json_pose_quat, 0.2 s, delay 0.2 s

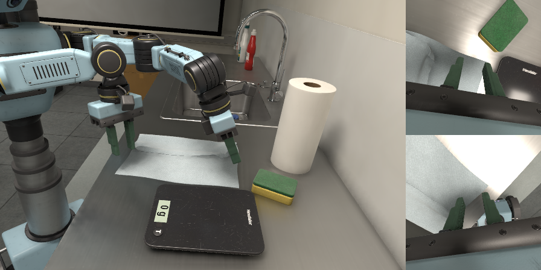R 499 112 973, 13 2 -99, 7 -100 -1, 32. L 692 300 980, 31 28 -91, 77 -64 7, 35. Camera 1020 -155 1332, -61 63 -48, 69 72 8
{"right": {"position": [0.499, 0.112, 0.973], "rotation": [0.007, -0.997, -0.033, -0.066], "gripper": 0.032}, "left": {"position": [0.692, 0.300, 0.980], "rotation": [0.058, -0.881, -0.422, -0.205], "gripper": 0.035}}

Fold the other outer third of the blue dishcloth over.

{"right": {"position": [0.517, 0.101, 0.971], "rotation": [-0.003, -1.000, 0.007, 0.001], "gripper": 0.033}, "left": {"position": [0.700, 0.279, 0.979], "rotation": [0.095, -0.896, -0.359, -0.245]}}
